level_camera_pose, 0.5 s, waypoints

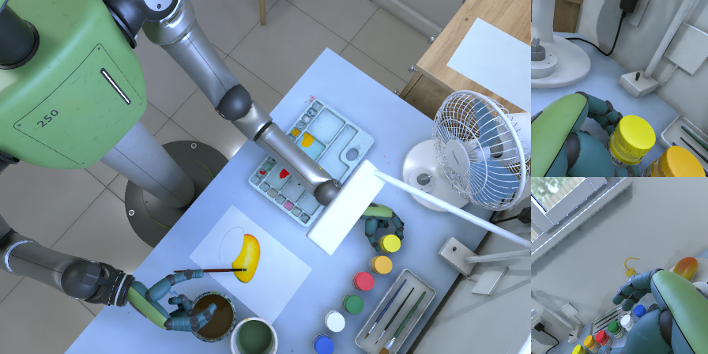R -127 769 -38, 90 26 36, 38 -5 -92, 52, tips 15 13 124, 24 80 126, 6 80 125, -10 41 66, -21 39 60. L 314 1043 76, 34 53 -78, -92 0 -40, 40, tips 15 -18 124, 24 -73 125, 7 -73 125, -10 -43 56, -22 -42 51. Camera 1066, -1 97 24, 100 1 0
R468692241590526536538495408052t500500500i500500500m500500500r500500500l500500500 L578761269534553422408500460040t500500500i500500500m500500500r500500500l500500500

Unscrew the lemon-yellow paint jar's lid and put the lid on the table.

R466695239579552532541494409052t500499500l499500500 L574752271534553423409500459025t503473493i499514497m499512496r500501500l501501501
